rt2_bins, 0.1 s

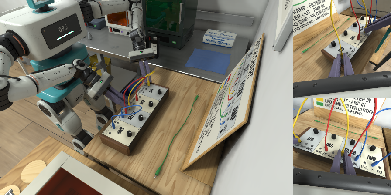R 513 -83 83, 76 15 -64, 19 -98 0, 10. L 516 111 82, 55 -56 -61, -71 -70 0, 10. Base. Camera 880 -517 657, -37 62 -69, 88 48 -4

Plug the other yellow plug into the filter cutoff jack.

0 127 127 128 128 128 128 255 128 128 127 128 128 128 255 128 128 128
